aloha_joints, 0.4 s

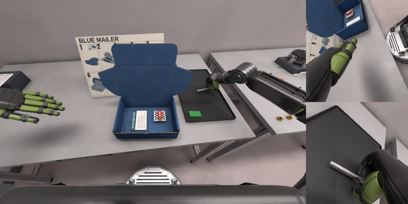R joints 65 62 -69 96 60 -56 31, 556 -326 841, 0 0 -100, 99 12 0, 0, tips 18 35 107, 19 56 108, 7 45 62, -11 43 56, -22 42 51. L joints 129 104 -104 115 116 -98 -50, 271 415 984, -5 13 -99, -34 93 14, 29, tips 55 -104 74, 27 -143 97, 4 -153 102, -17 -145 98, -40 -122 85. Torso joints 349. Base. Head 0 52. Camera 96 0 1310, 61 0 -79, 0 -100 0
[2.259, 1.818, -1.822, 2.013, 2.033, -1.714, -0.874, 0.30, 0.055, -0.104, 0.074, 0.027, -0.143, 0.097, 0.004, -0.153, 0.102, -0.017, -0.145, 0.098, -0.040, -0.122, 0.085, 1.135, 1.082, -1.212, 1.672, 1.054, -0.981, 0.533, 0.00, 0.018, 0.035, 0.107, 0.019, 0.056, 0.108, 0.007, 0.045, 0.062, -0.011, 0.043, 0.056, -0.022, 0.042, 0.051, 0.349, 0.000, 0.000, 0.000, -0.001, 0.908]

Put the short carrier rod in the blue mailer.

[2.259, 1.819, -1.822, 2.013, 2.033, -1.714, -0.874, 0.30, 0.055, -0.104, 0.074, 0.027, -0.143, 0.097, 0.003, -0.152, 0.103, -0.017, -0.145, 0.098, -0.040, -0.122, 0.085, 1.133, 1.094, -1.206, 1.653, 1.077, -0.970, 0.499, 0.00, 0.018, 0.042, 0.104, 0.020, 0.050, 0.104, 0.007, 0.045, 0.063, -0.010, 0.043, 0.057, -0.021, 0.041, 0.052, 0.349, 0.000, 0.000, 0.000, -0.001, 0.908]
